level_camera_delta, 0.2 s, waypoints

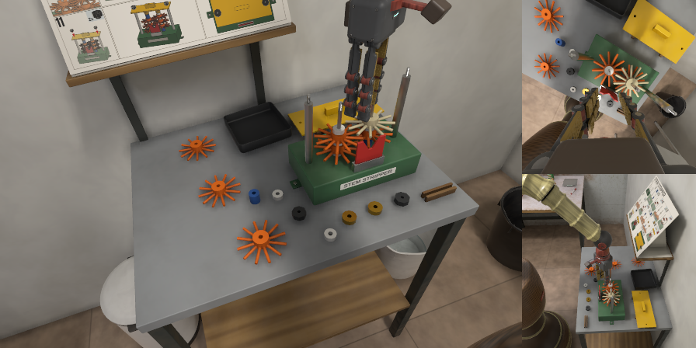R 152 334 499, -1 100 0, 65 1 76, 43. Base. Camera 545, -8 71 70, 99 11 0

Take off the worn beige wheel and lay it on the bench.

R522481540501541499504 B500500500
